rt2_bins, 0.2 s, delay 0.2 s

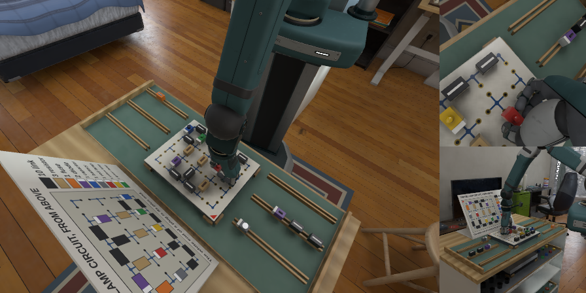R 519 -51 74, -10 -59 -80, 12 79 -60, 11, tips 18 50 120, 23 75 99, 5 76 104. Base. Camera 785 68 599, -53 -20 -83, -43 90 5

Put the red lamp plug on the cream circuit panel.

0 128 129 127 128 128 129 255 128 128 128 128 128 128 128 128 128 128 128 128
